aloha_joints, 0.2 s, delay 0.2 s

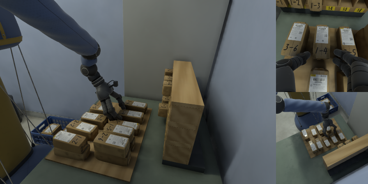R joints 86 14 -123 101 -56 -44 -92, 774 15 49, 55 -3 -84, -5 -100 0, 73, tips 0 -48 177, 15 47 178, -15 47 178. Torso joints 856. Base. Camera 972 -593 503, -15 87 -47, 98 18 2
[1.494, 0.237, -2.147, 1.766, -0.982, -0.770, -1.605, 0.48, 0.000, -0.048, 0.177, 0.015, 0.047, 0.178, -0.015, 0.047, 0.178, 0.856, 0.000, 0.000, 0.000]

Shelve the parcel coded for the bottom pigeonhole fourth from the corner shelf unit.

[1.493, 0.240, -2.148, 1.767, -0.977, -0.771, -1.609, 0.47, 0.000, -0.045, 0.176, 0.015, 0.045, 0.178, -0.015, 0.044, 0.178, 0.856, 0.000, 0.000, 0.000]
